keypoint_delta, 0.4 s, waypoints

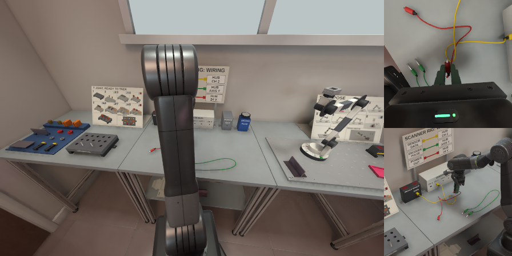R -51 484 596, -13 99 5, 38 0 93, 12. Base. Head -6 36. Camera 589, 0 59 81, 100 0 0

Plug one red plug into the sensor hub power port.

R576509549505500532526500499 B500500500
